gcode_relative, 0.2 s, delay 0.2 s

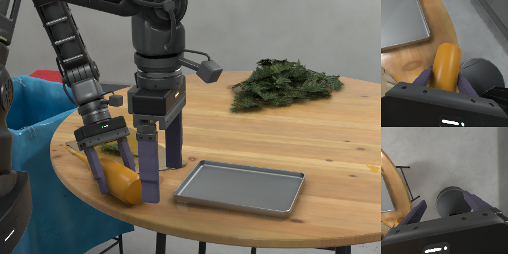R 460 47 993, 0 0 -100, 0 -100 0, 110. L 236 428 775, 41 -30 -86, -60 -80 0, 67. Camera 719 -776 1402, -24 90 -36, 97 25 -2

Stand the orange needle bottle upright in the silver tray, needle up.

T2 G91 G1 X3.3 Y-2.5 Z11.1 A4.1 B5.5 C0.1 S60.6
